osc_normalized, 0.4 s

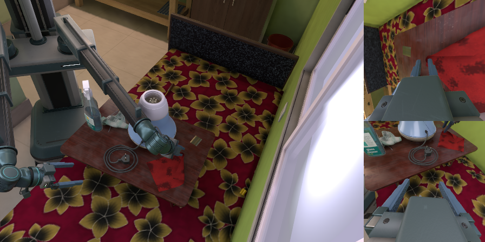R 841 123 292, -24 75 -62, 96 30 -1, 80. L 821 570 252, -25 57 -78, 63 -52 -58, 18. Camera 1436 264 1245, -60 28 -75, 31 94 10

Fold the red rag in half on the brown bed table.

[-0.001, 0.001, -0.011, 0.000, 0.000, 0.000, -1.00, -0.013, 0.005, 0.001, 0.009, 0.011, 0.000, 0.55]
